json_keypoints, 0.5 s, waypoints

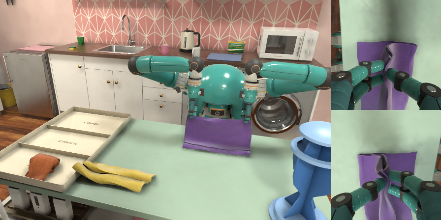R 426 -99 928, 7 0 -100, -100 -5 -7, 1, tips 0 -8 143, 12 11 146, -12 9 145. L 410 140 929, 7 0 -100, 100 5 7, 1, tips 0 8 143, 12 -10 145, -12 -9 145. Base. Camera 1436 46 1408, -88 -24 -41, -27 96 1
{"right": {"points": [417.3, -99.0, 1047.5, 436.3, -98.9, 928.6, 415.3, -100.0, 927.1], "thumb": [0.0, -8.3, 143.2], "index": [11.5, 10.8, 145.7], "middle": [-11.5, 9.0, 145.5]}, "left": {"points": [401.3, 139.6, 1049.0, 420.2, 140.6, 930.0, 399.4, 139.6, 928.5], "thumb": [0.0, 8.4, 142.8], "index": [11.5, -9.9, 145.0], "middle": [-11.5, -9.3, 144.8]}, "base": [0.0, 0.0, 0.000]}

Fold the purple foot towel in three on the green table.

{"right": {"points": [406.2, -99.0, 1032.4, 424.4, -98.9, 913.3, 404.4, -99.9, 912.0], "thumb": [0.0, 11.0, 132.6], "index": [11.5, -7.5, 137.7], "middle": [-11.5, -7.1, 137.9]}, "left": {"points": [390.8, 139.3, 1032.4, 409.1, 140.1, 913.4, 389.2, 139.1, 912.0], "thumb": [0.0, -9.8, 132.2], "index": [11.5, 6.9, 137.0], "middle": [-11.5, 5.6, 137.3]}, "base": [0.0, -0.1, 0.000]}
